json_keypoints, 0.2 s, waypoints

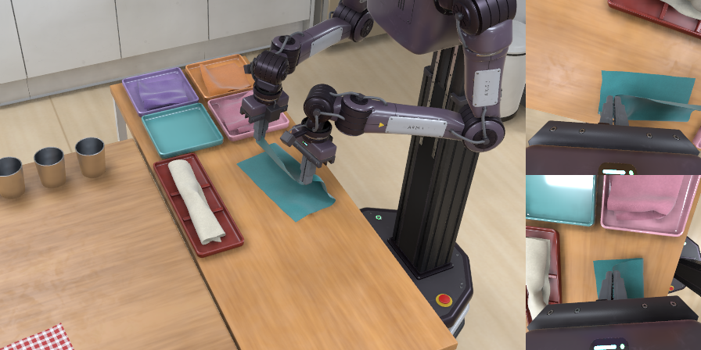R 399 -101 82, 9 -8 -99, -98 -19 -7, 2. L 370 99 93, 11 2 -99, 18 -98 0, 2. Base. Camera 1067 1300 1339, -33 -67 -67, -91 42 3
{"right": {"points": [388.9, -91.9, 201.6, 409.9, -99.1, 83.2, 388.6, -103.2, 81.7]}, "left": {"points": [356.3, 96.3, 212.0, 372.0, 88.0, 92.8, 368.1, 109.7, 92.8]}, "base": [0.0, 0.0, 0.000]}

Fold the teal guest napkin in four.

{"right": {"points": [403.9, -88.2, 190.2, 419.8, -96.6, 71.1, 400.1, -100.4, 70.5]}, "left": {"points": [370.6, 98.3, 199.7, 383.6, 89.1, 80.2, 379.3, 112.6, 80.3]}, "base": [-0.1, 0.0, 0.000]}
